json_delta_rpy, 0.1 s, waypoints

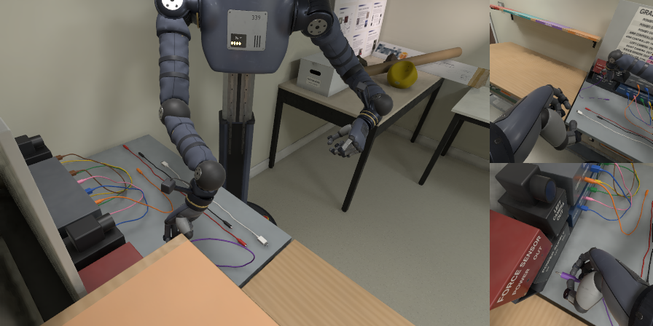R 636 -196 159, 65 -3 -76, -59 -65 -48, 1, tips 18 35 106, 18 57 108, 7 44 67, -10 42 60, -21 40 54. L 359 253 294, -12 -75 -65, -99 16 -1, 13, tips 17 -27 107, 17 -67 108, 6 -44 74, -10 -40 66, -21 -39 60. Base. Camera 1105 -101 786, -80 10 -59, 8 99 6

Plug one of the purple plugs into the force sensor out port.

{"right": {"position": {"x": 9.3, "y": -27.2, "z": -4.9}, "rotation": {"roll": 0.9, "pitch": 0.7, "yaw": -3.5}, "grip": 0.00, "thumb": {"thumb_x": 0.0, "thumb_y": 2.0, "thumb_z": -1.0}, "index": {"index_x": 0.1, "index_y": -2.2, "index_z": -0.8}, "middle": {"middle_x": 0.0, "middle_y": 0.1, "middle_z": -0.8}, "ring": {"ring_x": -0.1, "ring_y": 0.2, "ring_z": 0.0}, "little": {"little_x": 0.7, "little_y": -0.2, "little_z": -1.0}}, "left": {"position": {"x": 0.0, "y": -0.3, "z": 0.0}, "rotation": {"roll": 0.0, "pitch": 0.0, "yaw": 0.6}, "thumb": {"thumb_x": 0.5, "thumb_y": 0.9, "thumb_z": 0.5}, "index": {"index_x": 0.5, "index_y": -1.1, "index_z": 0.0}, "middle": {"middle_x": 0.0, "middle_y": 0.0, "middle_z": -0.7}, "ring": {"ring_x": 0.0, "ring_y": 0.0, "ring_z": 0.1}, "little": {"little_x": 0.1, "little_y": 0.0, "little_z": 0.0}}, "base": {"forward": -0.2, "left": 0.0, "turn_left": 0.0}}
